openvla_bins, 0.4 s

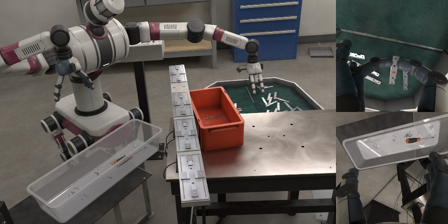R -388 -86 1415, 8 86 50, 73 -39 56, 126, tips 0 -75 145, 23 74 147, 0 74 147, -23 74 147. L 483 -136 1929, 13 93 34, -6 -34 94, 6, tips 0 17 129, 23 -78 145, 0 -6 131, -23 -78 145. Camera 1045, -8 -86 -50

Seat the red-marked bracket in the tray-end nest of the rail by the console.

128 128 128 128 128 128 255 128 128 128 128 128 128 128 128 128 128 128 128 127 124 126 128 128 128 0 128 128 128 128 124 126 128 128 128 128 124 126
